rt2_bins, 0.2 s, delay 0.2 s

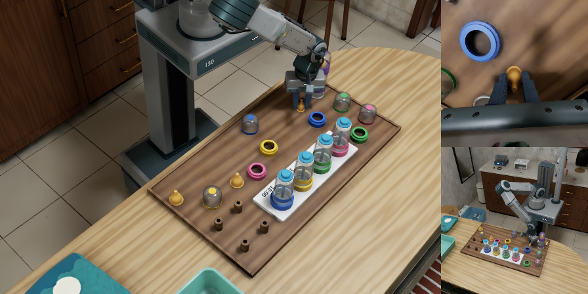R 407 101 29, 0 0 -100, -59 -80 0, 22. Base. Camera 1181 -906 1260, -49 43 -76, 65 76 1

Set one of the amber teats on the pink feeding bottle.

0 139 125 155 128 128 128 218 128 128 128
